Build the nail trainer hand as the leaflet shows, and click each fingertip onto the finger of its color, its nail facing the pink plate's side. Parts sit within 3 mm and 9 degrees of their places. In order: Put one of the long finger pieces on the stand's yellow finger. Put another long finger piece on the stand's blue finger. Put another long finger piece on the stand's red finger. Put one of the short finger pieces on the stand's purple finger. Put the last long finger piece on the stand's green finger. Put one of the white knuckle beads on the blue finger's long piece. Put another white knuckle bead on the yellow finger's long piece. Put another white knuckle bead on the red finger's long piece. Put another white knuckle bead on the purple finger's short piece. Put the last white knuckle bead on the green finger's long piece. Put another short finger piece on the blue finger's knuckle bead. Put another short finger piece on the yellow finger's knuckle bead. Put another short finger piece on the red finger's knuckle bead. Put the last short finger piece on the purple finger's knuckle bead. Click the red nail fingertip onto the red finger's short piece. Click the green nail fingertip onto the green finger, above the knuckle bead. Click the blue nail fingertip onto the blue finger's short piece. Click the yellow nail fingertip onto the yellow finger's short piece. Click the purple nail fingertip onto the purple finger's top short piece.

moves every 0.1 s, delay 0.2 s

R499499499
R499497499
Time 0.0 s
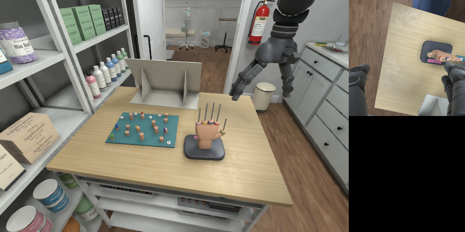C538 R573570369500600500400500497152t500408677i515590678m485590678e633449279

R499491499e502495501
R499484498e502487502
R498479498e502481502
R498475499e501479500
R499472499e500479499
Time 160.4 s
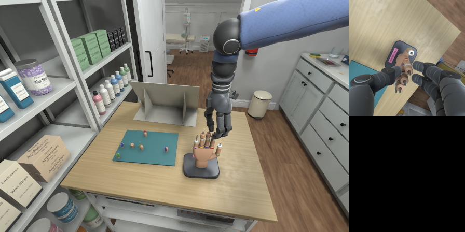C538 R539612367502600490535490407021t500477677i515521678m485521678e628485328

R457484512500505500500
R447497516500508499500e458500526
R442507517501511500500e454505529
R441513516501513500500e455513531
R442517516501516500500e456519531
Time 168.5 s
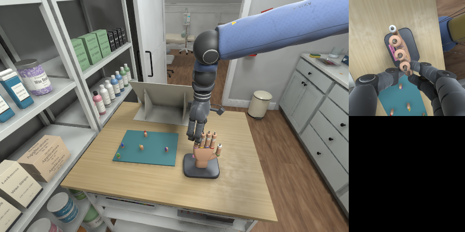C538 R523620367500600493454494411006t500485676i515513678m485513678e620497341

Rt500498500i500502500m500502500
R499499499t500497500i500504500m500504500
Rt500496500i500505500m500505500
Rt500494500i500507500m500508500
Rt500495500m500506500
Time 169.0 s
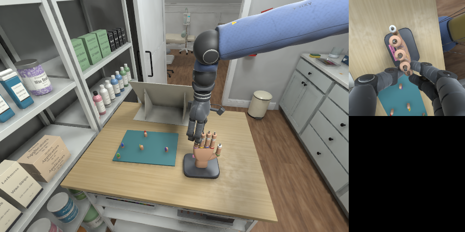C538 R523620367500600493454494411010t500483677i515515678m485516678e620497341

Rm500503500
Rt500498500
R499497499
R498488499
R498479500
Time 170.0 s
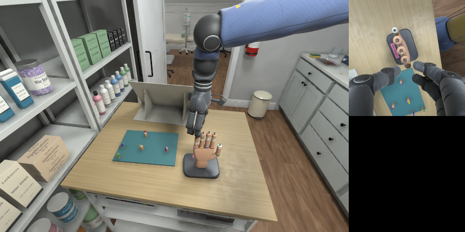C538 R522610369499600494454494411024t500476677i515522678m485523678e621493338

R460518528500489501500e460511526
R455524532499483502500e454514528
R454527533499479502500e450516527
R455529533500475502500e448517524
R455529533500473503500e446518522
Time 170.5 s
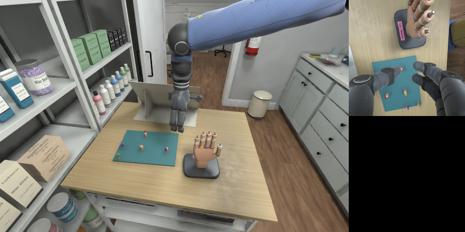C538 R502619383499600491474491404024t500476677i515522678m485523678e601495349

R455530534500473503500e443519520
R455531534500473503500e439520517
R455532534499475502500
R456531533499478502500
R459530530500484501500
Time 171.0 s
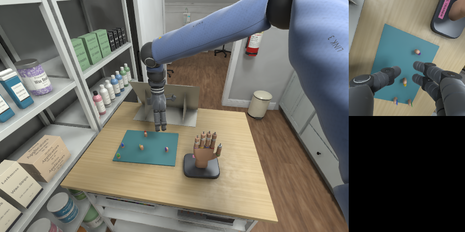C538 R478636402501599487525487404024t500476677i515522678m485523678e568504361

R464528526501489501500
R473522519502494501500
R483515512
R492506506
hold
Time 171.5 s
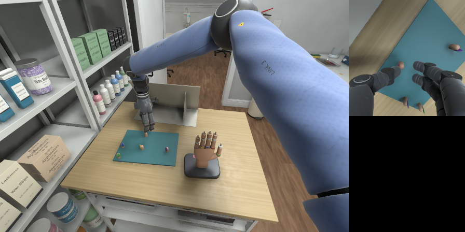C538 R459652417503599486546486412024t500476677i515522678m485523678e538518364

hold
hold
R500509500500499500500
R500519500500498500500
R500521500
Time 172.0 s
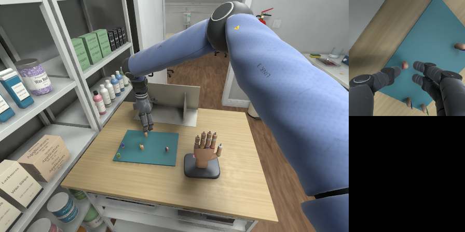C538 R458653418502599487546487412024t500476677i515522678m485523678e535520364

R500518500
R500512499
R500507498
R500503498
hold
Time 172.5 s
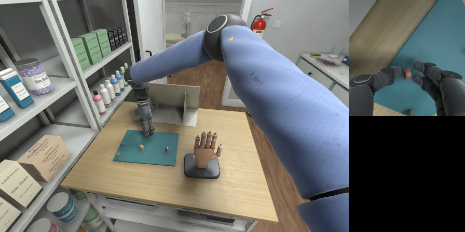C538 R458663418502599486548487413024t500476677i515522678m485523678e534526366

hold
Rt500505500i500496500m500496500
Ri500495500m500495500
Rt500505500i500495500
Rt500505500i500495500m500495500
Rt500504500i500495500m500495500
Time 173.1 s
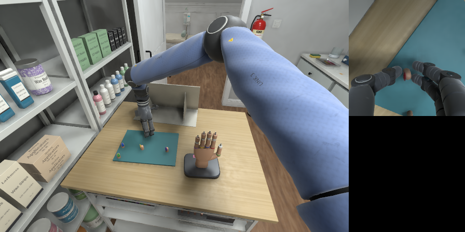C538 R459664418502599487548487413018t500479677i515520678m485520678e534527366

Rt500503499i500498499m500498499
Rt500508496i500496498m500494497
Rt500513494i500493496m500490495
R499497499i500493497m500489496
R499489500m500488496
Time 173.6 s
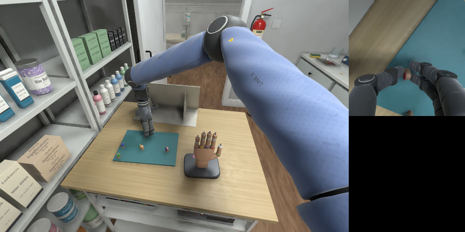C538 R459664418502599487548487413009t500484676i515514677m485518678e534527366

R500480500i500497499m500486495
R504475496t500510496e503485497
R510473492i500498500m500485495e510479496
R519469486500501500500e523477497
R528464481e535474496
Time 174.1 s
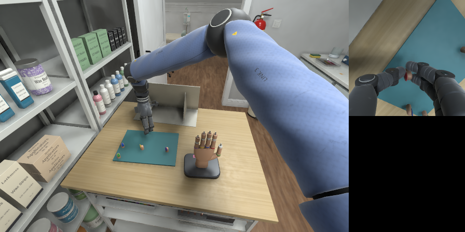C538 R459657418502599487548487413004t500486675i515506674m485518678e536521365

R536462477499502500500e543471493
R540461475499503500500
R542461473499504500500
R542462472499504499500
R542464471499504499500
